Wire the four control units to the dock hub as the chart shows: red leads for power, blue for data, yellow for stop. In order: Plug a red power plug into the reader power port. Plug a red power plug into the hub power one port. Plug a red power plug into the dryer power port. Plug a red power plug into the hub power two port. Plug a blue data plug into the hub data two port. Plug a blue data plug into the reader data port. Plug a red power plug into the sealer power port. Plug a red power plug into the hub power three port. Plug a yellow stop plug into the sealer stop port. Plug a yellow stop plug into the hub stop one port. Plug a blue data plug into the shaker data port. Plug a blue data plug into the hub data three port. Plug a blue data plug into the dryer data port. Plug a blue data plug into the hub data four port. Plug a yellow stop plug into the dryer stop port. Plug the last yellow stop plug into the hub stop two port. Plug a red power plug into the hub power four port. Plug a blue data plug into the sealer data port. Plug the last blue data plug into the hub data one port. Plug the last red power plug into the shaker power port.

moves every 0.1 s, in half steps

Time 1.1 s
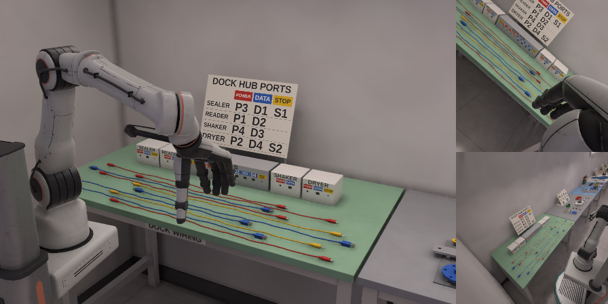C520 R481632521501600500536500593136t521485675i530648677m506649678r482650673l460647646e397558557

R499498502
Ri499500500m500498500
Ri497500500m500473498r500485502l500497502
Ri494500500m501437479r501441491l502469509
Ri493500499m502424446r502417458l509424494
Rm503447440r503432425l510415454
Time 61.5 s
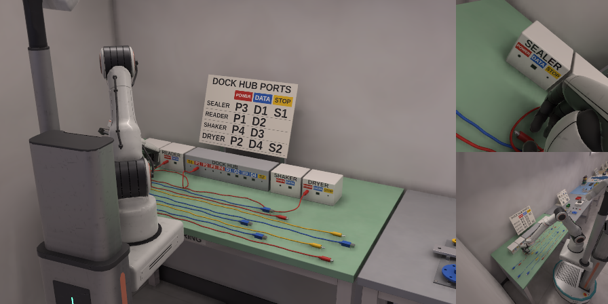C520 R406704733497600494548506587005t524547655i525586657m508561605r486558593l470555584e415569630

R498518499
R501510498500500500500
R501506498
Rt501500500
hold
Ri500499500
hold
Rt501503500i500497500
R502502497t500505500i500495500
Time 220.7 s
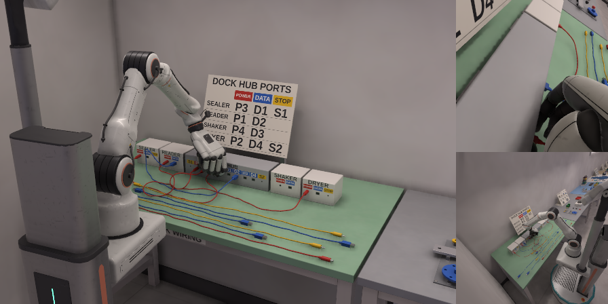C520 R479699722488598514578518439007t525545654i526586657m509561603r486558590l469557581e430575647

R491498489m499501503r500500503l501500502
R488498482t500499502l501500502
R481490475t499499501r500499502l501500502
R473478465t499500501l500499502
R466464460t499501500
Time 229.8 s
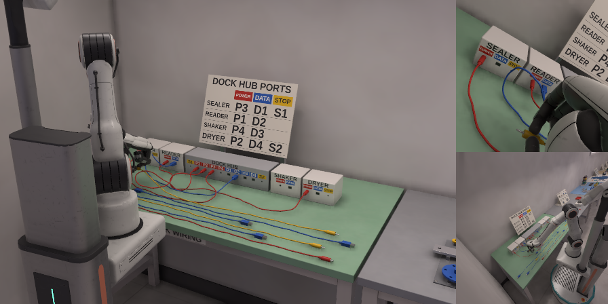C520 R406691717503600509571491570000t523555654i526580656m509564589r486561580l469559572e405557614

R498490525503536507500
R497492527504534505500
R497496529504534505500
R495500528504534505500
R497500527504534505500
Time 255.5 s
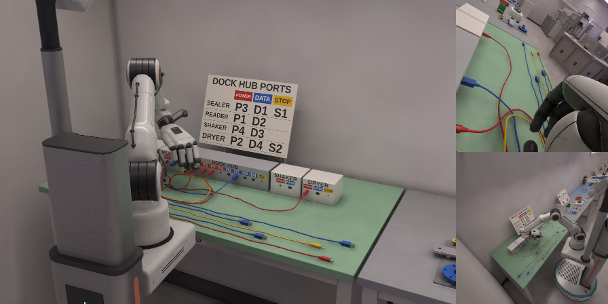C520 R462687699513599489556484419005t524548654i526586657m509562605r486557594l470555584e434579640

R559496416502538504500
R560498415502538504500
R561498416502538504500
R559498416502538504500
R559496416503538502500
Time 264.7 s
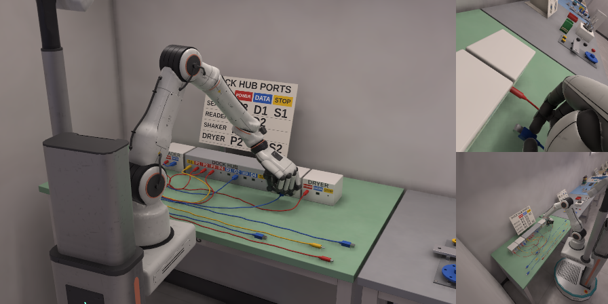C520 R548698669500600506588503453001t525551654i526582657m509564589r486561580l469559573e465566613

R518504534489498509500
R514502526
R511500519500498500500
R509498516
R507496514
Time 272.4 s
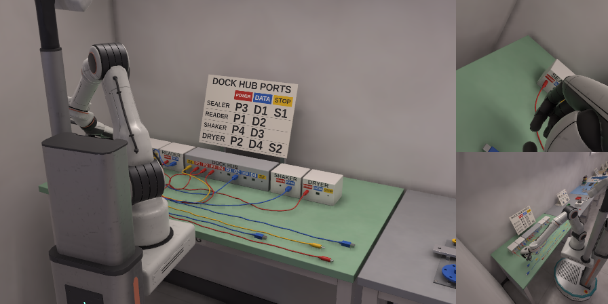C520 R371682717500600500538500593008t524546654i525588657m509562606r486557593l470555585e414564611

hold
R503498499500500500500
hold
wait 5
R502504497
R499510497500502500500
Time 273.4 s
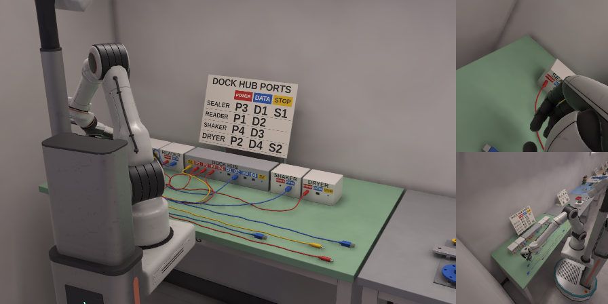C520 R371683717500600500538500593008t524546654i525588657m509562606r486557593l470555585e414564612

R498518496
R493526496500504500500
R493534493500506500500
R491540492502506501500
R491542492502506501500
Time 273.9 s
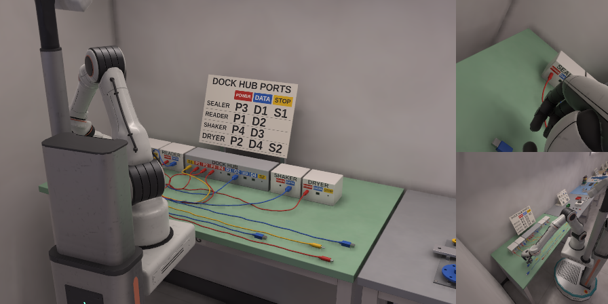C520 R369691716500600500541500591008t524546654i525588657m509562606r486557593l470555585e410567615

R491542492500506500500
R490540493500506500500
R492538494500506500500
R493534496
R496528495502502501500
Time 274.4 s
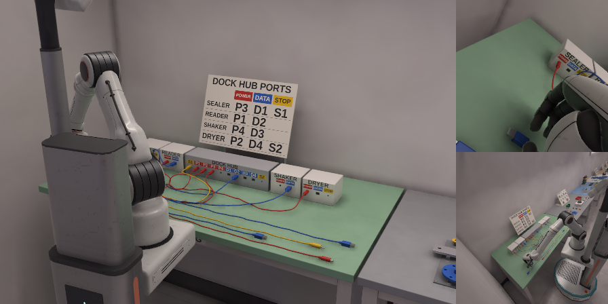C520 R366703715500600500546500589008t524546654i525588657m509562606r486557593l470555585e404572620

R498520496
R501514498
R501510498500500500500
R501506498
hold
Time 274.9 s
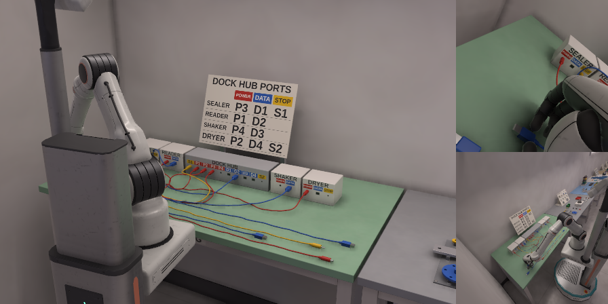C520 R366706715500600500547500588008t524546654i525588657m509562606r486557593l470555585e403573622

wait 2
Rt500505500i500494499
hold
Ri500494499
Rt500498500i500499500
Rt501506497i501492496m500500498r500501498l500501498
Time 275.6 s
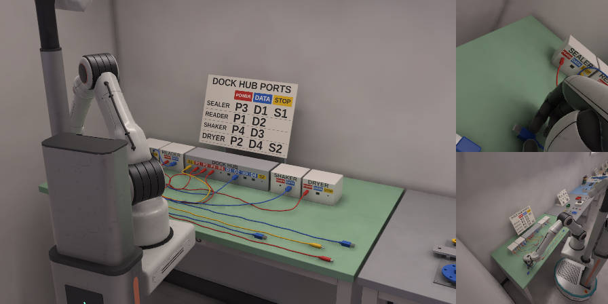C520 R366706715500600500547500588002t524550655i525583657m509562606r486557593l470555585e403573622

Rt502516492i503484491m500499495r500500496l501500496
Rt503523488i504479487r500500496l501501496
Rm500500495r500500496l501501496
Rt503524488i504478487m500500495r500500496l501501496
Ri502477487m500500496r500500496
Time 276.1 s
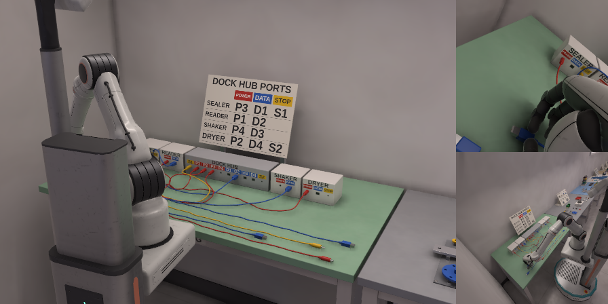C520 R366706715500600500547500588000t525551654i529582656m509561599r486557588l470556579e403573622

Ri502477486m500500496r499501496l500501497
Rt505524487m500500496r499501496l500501497
Rm500500496r500501496l500501497
R503498499m500501496r500501497l500501497
R501494498
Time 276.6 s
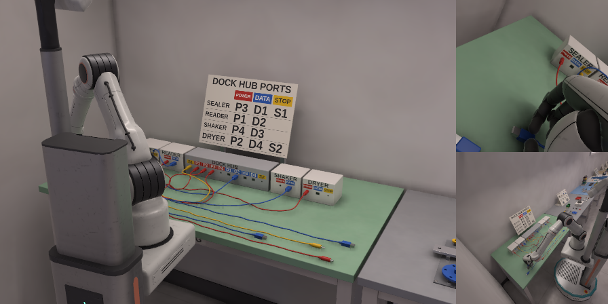C520 R366706715500600500547500588000t523551654i527582657m509561592r486558581l470558574e403573621

R504482498500502500500m500502498r499502498l500501498
R509466497500506500500
R518448495502512501500
R527430492502518504500m500501499r500502499
R542428487501524503500
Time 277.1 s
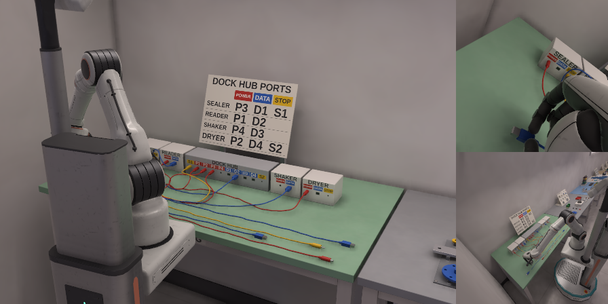C520 R369695714498600502554499584000t523551654i527582657m509564589r486560579l469559572e407569617

R559436484501526503500
R576454481502528504500
R594474479503530502500
R603490475502528501500
R610496473502528501500
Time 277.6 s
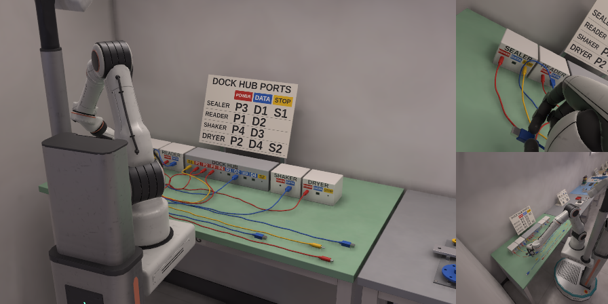C520 R391685709495600505574500568001t523551654i527582657m509564589r486561579l469559572e418562608

R611498471502528501500
R611500471503530499500
R613500472503530499500
R613500472504530501500
R613500472504528501500t506524487
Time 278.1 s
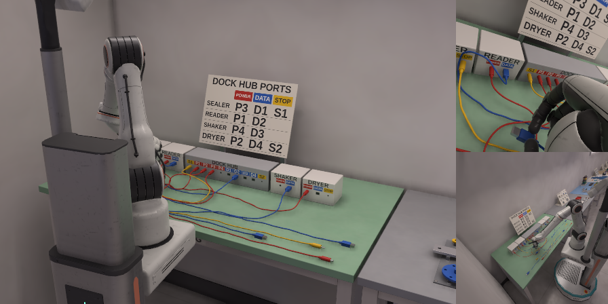C520 R420685702494599509589501545001t523551654i527582657m509564589r486561579l469559572e427558601

R611500471503528499500
R610498473504530498500
R610498473504530498500
R610500473504530498500
R611500471504530498500
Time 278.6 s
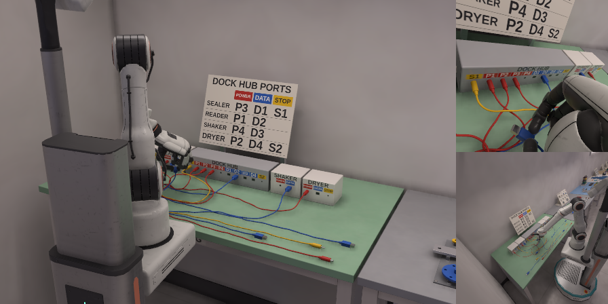C520 R450685695496599514598501520001t525551655i527581657m509564589r486561579l469559572e434556596

R610500473504528498500
R613498472504528498500
R608502472505530496500
R604504474503530495500
R596512475503530495500
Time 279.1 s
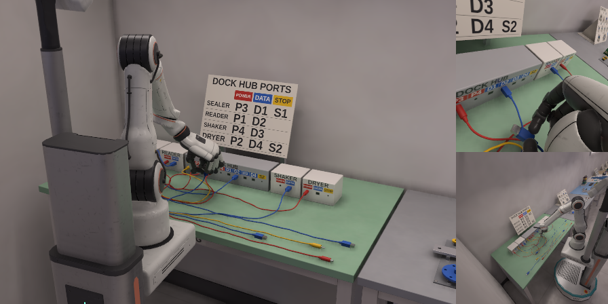C520 R480685689500598519600501494001t525551655i527581657m509564589r486561579l469559572e438556595

R588522477503530495500
R576532481503528495500
R561538485503526495500
R547536488502522497500
R530526491502514497500
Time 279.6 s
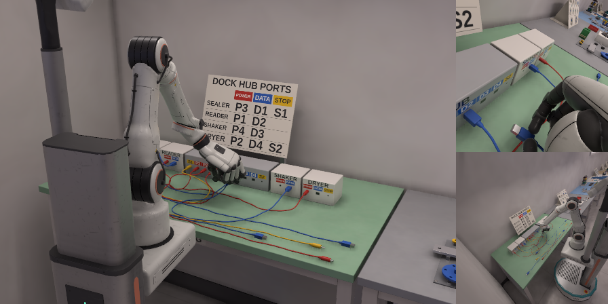C520 R499694684506598521596501471001t525551655i527581657m509564589r486561579l469559572e444559605

R516514494502508497500
hold
hold
hold
hold
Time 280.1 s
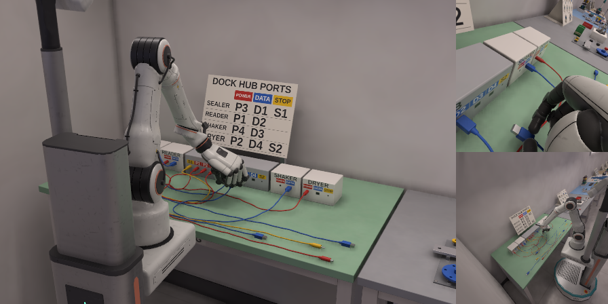C520 R501696684508597522594500467001t525551655i527581657m509564589r486561579l469559572e444560607

hold
R504500508496504502500
R510502517492508504500
R519504529484512509500
R524506540481516514500
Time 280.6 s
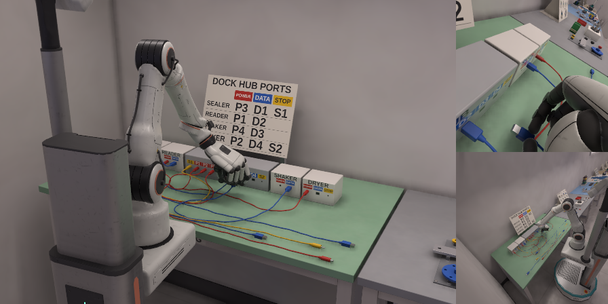C520 R503696687506599515592501462001t525551655i527581657m509564589r486561579l469559572e446562613

R525506546481516514500
R524506540485514512500
R518502531492508509500
R515500524
R512498518500500500500
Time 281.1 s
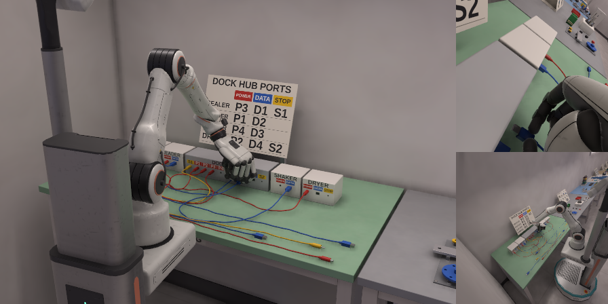C520 R508698697497600503588504452001t525551655i527581657m509564589r486561579l469559572e452570627

R510498514
R508498513
R508498513
R508498513
R508498513503502499500
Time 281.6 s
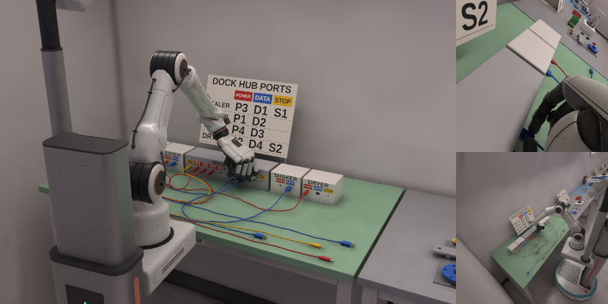C520 R510698701497600503588504452001t525551655i527581657m509564589r486561579l469559572e454573630

R505498513502506501500
R506498516500506500500
R506498516501504498500
R508498517501504498500
R508498517
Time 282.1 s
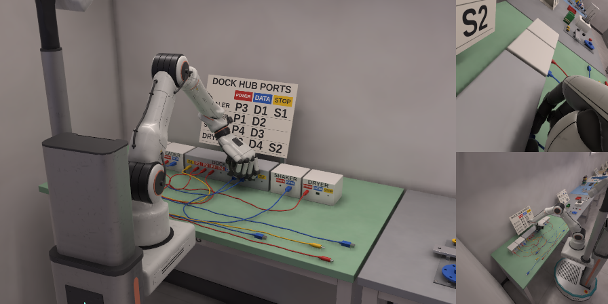C520 R512698703498600503585504447001t523551655i527582657m509564589r486561579l469559572e455575633

R505498513500502500500
R504498512
hold
Rt505523487
hold
R503498509
R503498507
R502498501
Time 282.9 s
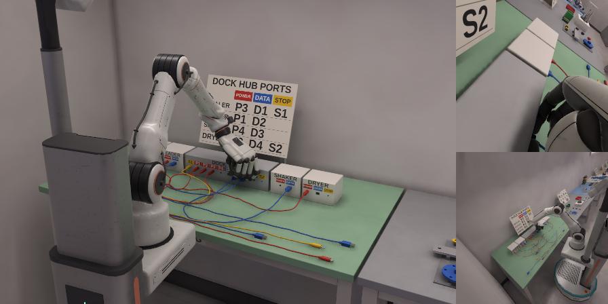C520 R512698704498600503584504446001t522551655i527582657m509564589r486561579l469559572e455576633

R499498497
R497498493
hold
hold
Rt503518490i502482489
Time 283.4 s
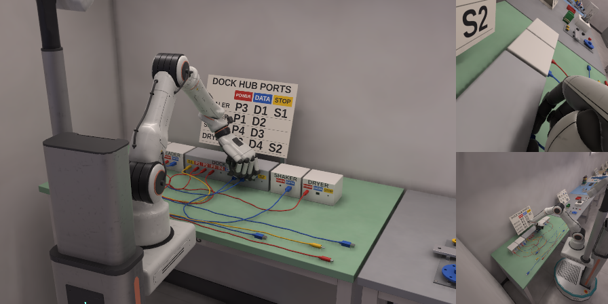C520 R512698703498600504585504447001t523551655i527581657m509564589r486561579l469559572e455575633

Rt501506497i500494497
Rt500499500i501500500
Rt500499500i501501500
Rt500498500i501503500
Rt500497500i500503500
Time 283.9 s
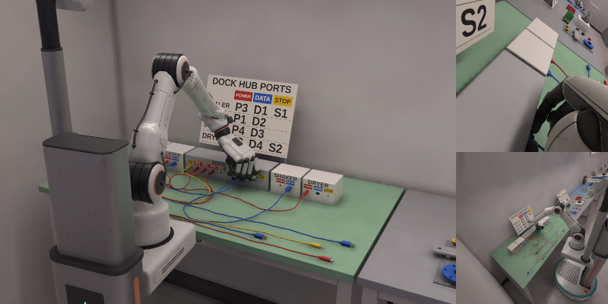C520 R511698703498600503585504447003t523549655i527583657m509564589r486561579l469559572e455575632

Rt500495500i500505500m500499503r500499502l500499502
Rt501495500i499504500m500499508
Rm500499508r500497508l500499506
Ri499500500m500500509r500498506l502496506
Rt501498501m500499508r500496506l501498508
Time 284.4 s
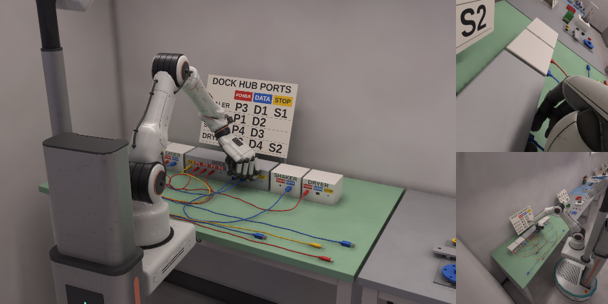C520 R512698703497600503585504447009t524545654i526588657m509563600r486558587l470555579e455575632

R498500496m500499507r500498505l501499506
R496500492t501498501m500500503
R491498484m500500502r500500503l501500502
R486494478r500501502
R481486471t500499501r500501502
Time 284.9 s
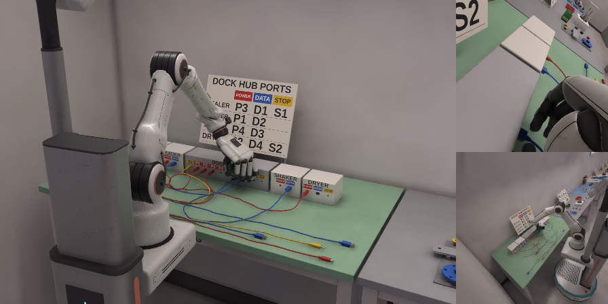C520 R509697700498600504585504447010t525543655i525587657m509562605r486556592l470555584e454573630

R480474462t500501500r500501502
R482464452500502500500t499502500
R489458444499508502500
R509464436499516502500
R531474429497522501500t500501500
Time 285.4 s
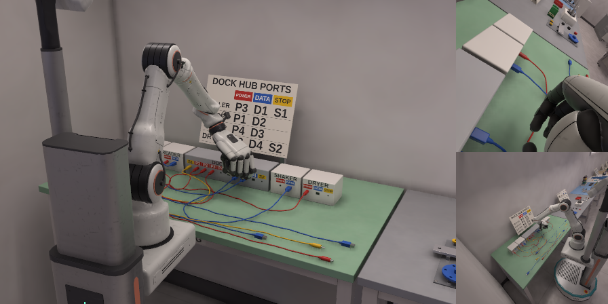C520 R508688685498600504580504440008t524545655i525587657m509562605r486557594l470555584e450565619

R551486424497528501500
R565494421498534499500
R573498417498538499500
R575498418497538501500
R575498418496538499500
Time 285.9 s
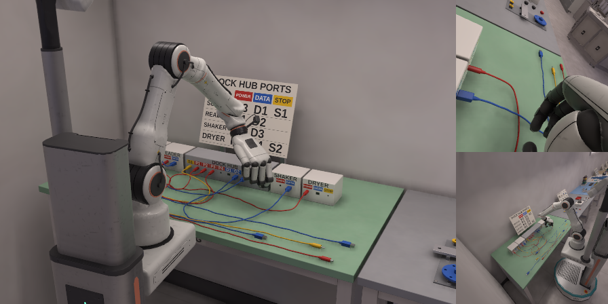C520 R526687664498600504557505418008t524546655i525587657m509562605r486557594l470555584e457564613

R575498418497538498500
R575498418497538498500
R575498418497538498500
R575498418497538498500
R573500417497538498500
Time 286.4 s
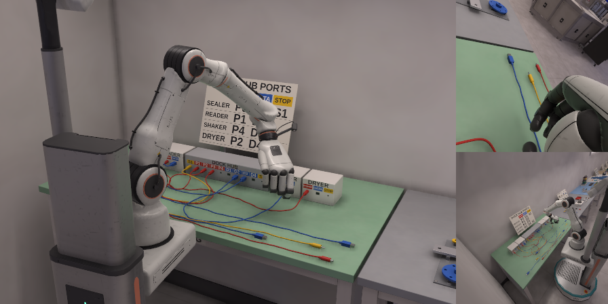C520 R546687642500600503525503403008t524546655i525587657m509562605r486557594l470555584e468566610

R573498417497536501500
R572498418497536501500
R574498419497538498500
R574500419497538498500
R571502420498536499500
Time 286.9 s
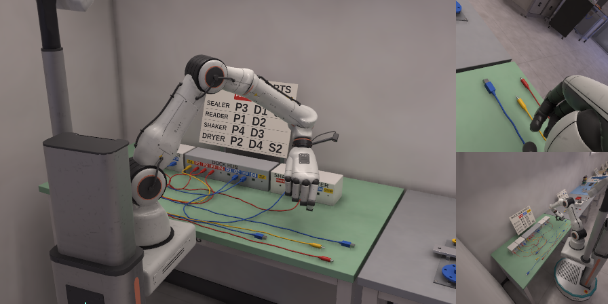C520 R566686620500600502490502401008t524546655i525587657m509562605r486557594l470555584e483573607

R571504420498536499500
R565514428498536499500
R558524435497536498500
R547534445497532498500
R537536455498528499500
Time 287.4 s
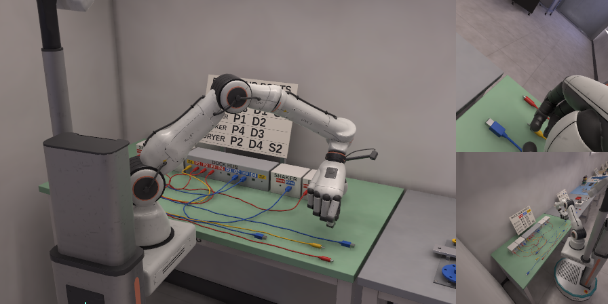C520 R582693602500600500458500409008t524546655i525587657m509562605r486557594l470555584e501586602

R526528469500520500500
R515518481498512499500
R506508492499506497500
hold
hold
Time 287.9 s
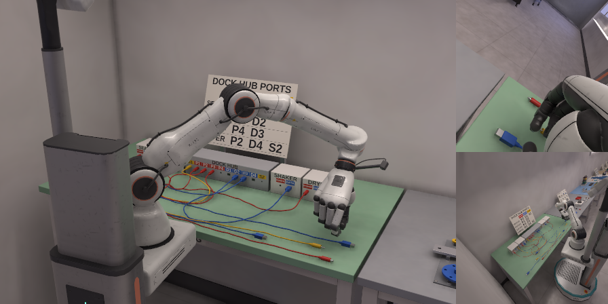C520 R586697598500600500450500414008t524546655i525587657m509562605r486557594l470555584e506593601

hold
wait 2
R497496501
R494496501
hold
hold
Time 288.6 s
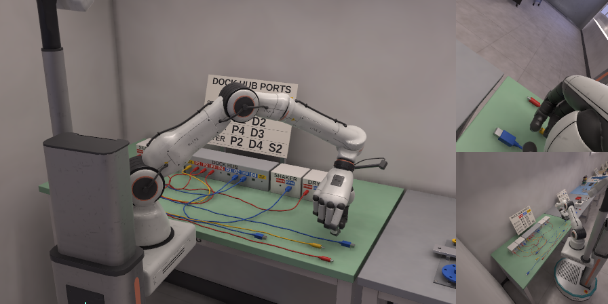C520 R585696599500600500450500413008t524546655i525587657m509562605r486557594l470555584e506592601

hold
R501502498
R505508496
R510518492
R512526489
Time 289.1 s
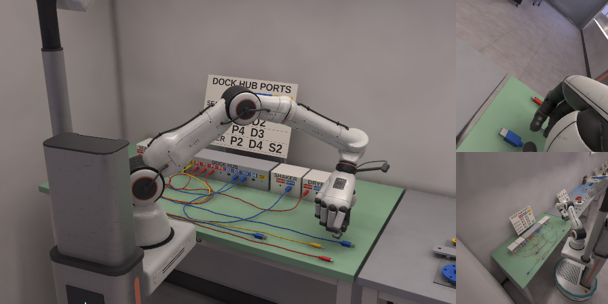C520 R587699597500600500450500413008t524546655i525587657m509562605r486557594l470555584e508594601

R512528489500498500500
R510526492
R506524494
R502518497
R498510499
